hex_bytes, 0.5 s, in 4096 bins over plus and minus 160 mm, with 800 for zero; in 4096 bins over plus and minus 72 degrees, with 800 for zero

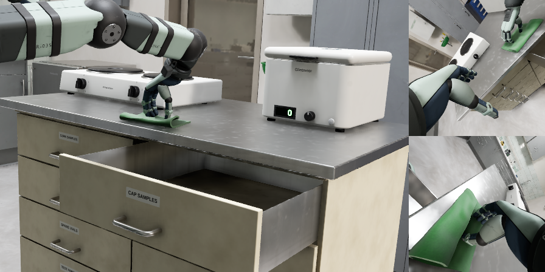R -103 209 1253, 5 100 4, -79 1 61, 44, tips 12 11 105, 18 68 105, 3 67 105, -10 68 102. L -381 50 1246, 0 100 0, -61 0 -79, 81, tips 13 10 103, 18 -89 104, 3 -89 105, -11 -90 102. Camera 388, 1 20 98, 100 -5 0

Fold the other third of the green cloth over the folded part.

84E7E58368028409A97438008008008008008008008008008008008008008057FD800800800000800800800800800800800800800800800800
